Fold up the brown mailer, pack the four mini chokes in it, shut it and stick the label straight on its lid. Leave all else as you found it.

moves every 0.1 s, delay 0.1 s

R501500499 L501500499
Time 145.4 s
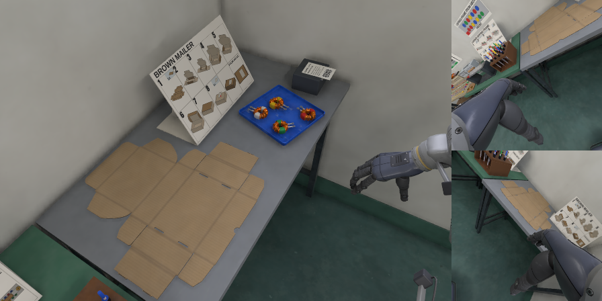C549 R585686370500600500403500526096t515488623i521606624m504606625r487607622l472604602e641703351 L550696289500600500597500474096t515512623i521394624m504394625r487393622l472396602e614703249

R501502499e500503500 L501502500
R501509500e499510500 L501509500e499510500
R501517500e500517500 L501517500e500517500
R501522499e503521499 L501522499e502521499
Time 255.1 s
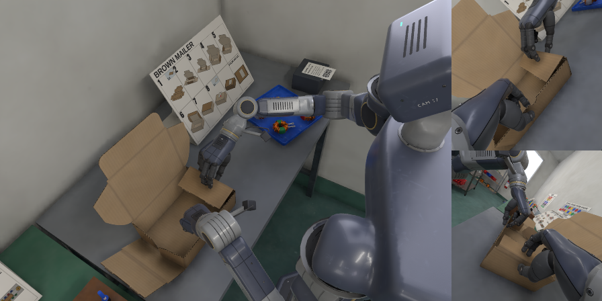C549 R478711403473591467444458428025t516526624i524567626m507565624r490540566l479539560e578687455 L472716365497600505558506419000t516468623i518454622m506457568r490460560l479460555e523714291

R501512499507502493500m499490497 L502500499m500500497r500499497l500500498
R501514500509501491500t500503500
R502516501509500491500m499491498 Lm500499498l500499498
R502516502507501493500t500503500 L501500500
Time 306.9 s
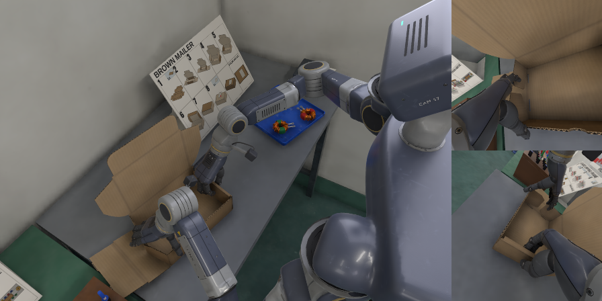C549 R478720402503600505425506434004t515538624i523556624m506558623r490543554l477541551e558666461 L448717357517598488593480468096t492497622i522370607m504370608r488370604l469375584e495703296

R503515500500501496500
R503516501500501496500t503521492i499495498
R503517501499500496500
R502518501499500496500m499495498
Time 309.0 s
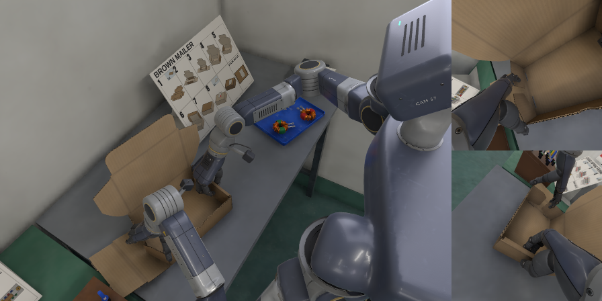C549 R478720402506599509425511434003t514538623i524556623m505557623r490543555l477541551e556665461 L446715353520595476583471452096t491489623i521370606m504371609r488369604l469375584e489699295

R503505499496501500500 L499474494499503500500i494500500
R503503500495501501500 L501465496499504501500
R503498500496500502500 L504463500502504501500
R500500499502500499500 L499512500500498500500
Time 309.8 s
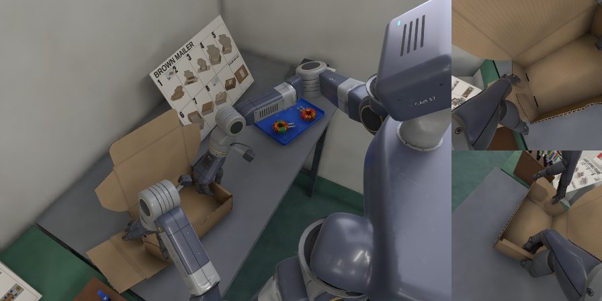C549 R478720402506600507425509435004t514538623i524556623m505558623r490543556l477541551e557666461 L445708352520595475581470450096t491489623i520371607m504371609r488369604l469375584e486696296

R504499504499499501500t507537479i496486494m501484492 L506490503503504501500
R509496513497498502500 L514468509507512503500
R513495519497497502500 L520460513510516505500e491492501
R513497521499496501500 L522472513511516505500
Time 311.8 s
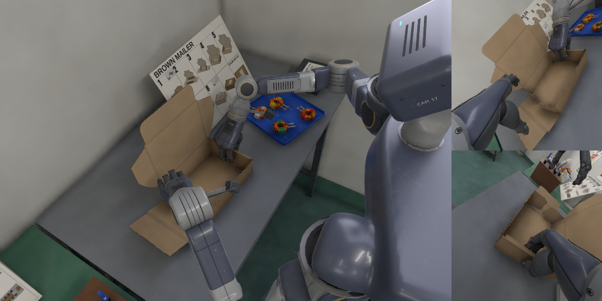C549 R493720434502600504441505419003t514538623i523557624m502557622r490544555l477541551e581668466 L465689368496599509541510409096t491489623i517369606m505374610r488369604l469375584e493701295

hold
Li499500500
Rm499485492 L501499500t504505501i501504505m502503503r500507504l500501501
Lt512513501i502516513m501507507r499539511l501514513
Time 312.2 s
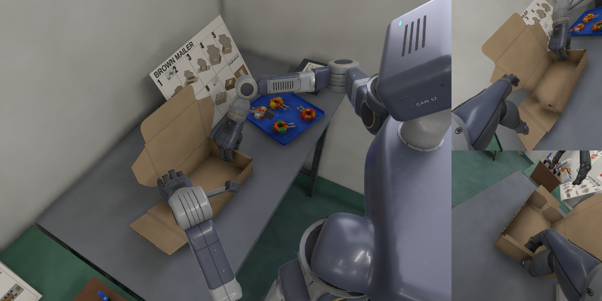C549 R493720434502600505441505419003t516539624i523557624m507557623r490544555l477541551e581668466 L464690368496599509541510409096t491489623i517369606m505375610r488370604l469375584e492701295

Lt518519500i503518515m501517512r500579491l506556520
Rt506537479i498486493m495483490 Lt513518499i504520513m501512510r502579463l509581495
Lt509512498i504512507m500512508r504549453l507568465
Lt508506499i503508504m500506504l505533459
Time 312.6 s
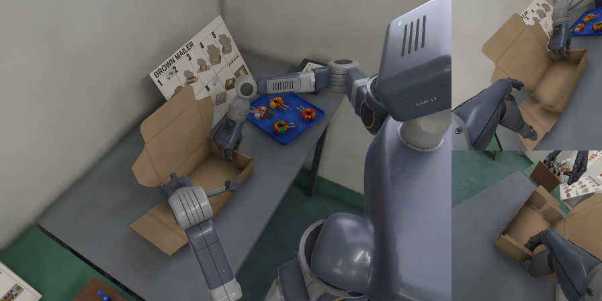C549 R493720434502600504441505420003t516538624i524557624m509557623r490544555l477541551e581668466 L465689369496599509541510409096t508508624i521389622m506389622r489454587l476445596e492701295

Ri497487494 Lt506503500
Lr500501497
Lr500500498l501500498
L500502498500501500500t500497501i500506501m500504500l500500497
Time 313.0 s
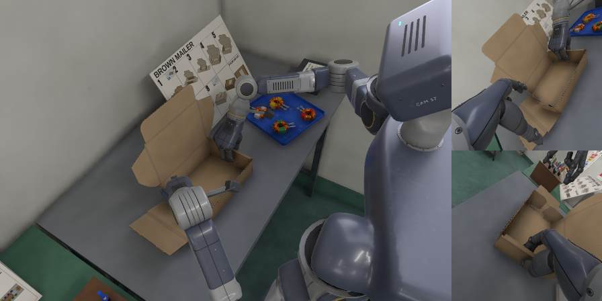C549 R493720435502600504441505420003t516538624i524557624m509557623r490544555l477541551e581668466 L465689369496599509541510409096t515513623i524394624m506394625r490460567l478461563e492701295

L499515488503505501500t500488501i500514501m500512500
L499530477506508502500t500487501i500513501m500512500l500500498
L499536476507508502500t500494500i500505500m500505500
L498536482505507502500t500496500i500502500m500505500
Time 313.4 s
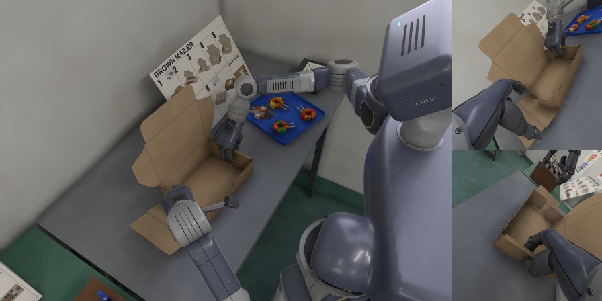C549 R493720434502600504441505420003t516538624i524557624m509557623r490544555l477541551e581668466 L464698362495599516533516407080t515501624i523407625m506405625r490460566l478461560e510710292

L498535490502504501500t500494501i500504500m500504500l501500499
L500533498t500497500i500501500m500503500
L500528506499497500500t500493500i500503500m500502500
L501520512498494500500t500502499i500499500m501500500
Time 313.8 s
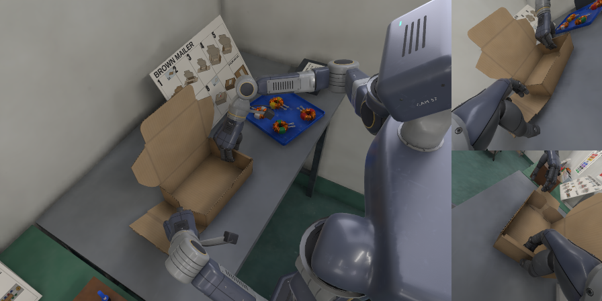C549 R493720434502600504441505420003t516538624i524557624m509557623r490544555l477541551e581668466 L463713359494598519529520406073t515497625i523409625m506408625r490460566l479461559e525715295

Ri497488495 L505510521496491499500t500502500i500499500m500499500
L509502528494489498500m500499500
L514497528494488498500
L519497525495487498500
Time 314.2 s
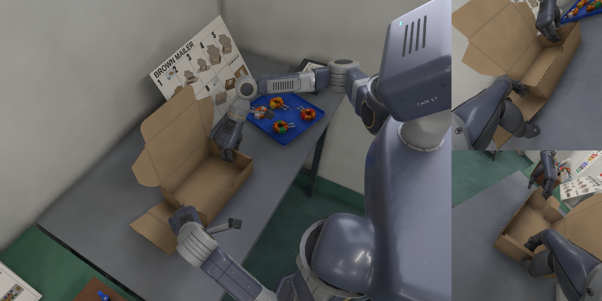C549 R493720434502600504441505419003t516538624i524557624m509557623r490544555l477541551e581668466 L466717369495599511542512410075t515498624i523409625m506408625r490460566l479461559e522714297

L525498521495487498500
L527498516495488498500
L518498509497493499500i501499500
hold
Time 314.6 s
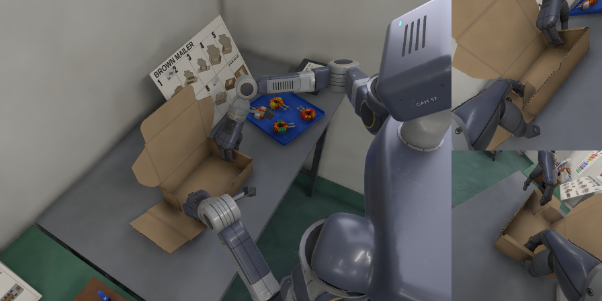C549 R493720435502600504441505419003t516538624i524557624m509557623r490544555l477541551e581668466 L475717378497600503558505419075t515498625i523408625m506408625r490460566l479461559e519714300

hold
L500500499501500499500
hold
L500500499500500500500
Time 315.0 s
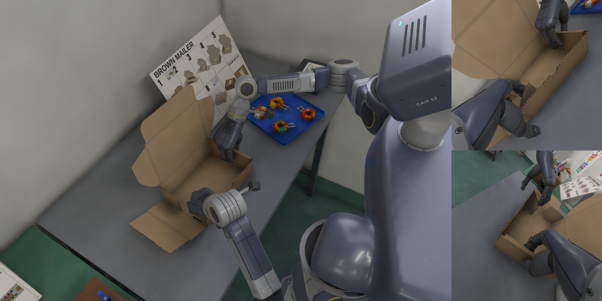C549 R493720435502600504441505419003t516538624i524557624m509557623r490544555l477541551e581668466 L476717378498600504559504419075t515498625i524408625m506408625r490460566l479461559e519714300

L501500500t500498500m500503500
L502501502500499500500t500496500m500505500
L503503505500497500500m500505500
L504504506500497500500t500496500m500505500e495498500
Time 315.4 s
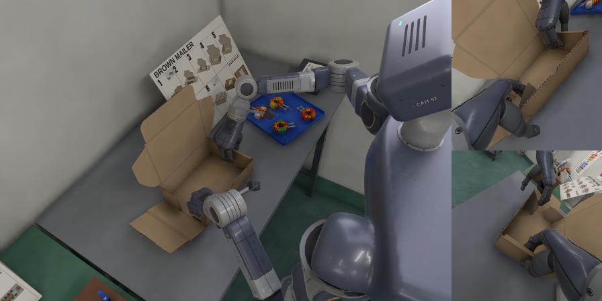C549 R493720434502600504441505419003t516538624i524557624m509557623r490544555l477541551e581668466 L476717379497600504560504420071t515496625i524408625m506411625r490460566l479461559e519714300

L504504506499497500500t500496500m500505500e495498500
L503504506499497500500t500496500m500505500e498499502
L504504506500497500500t500496500m500505500e500500502
L504504505500497500500t500496500m500505500e499500502
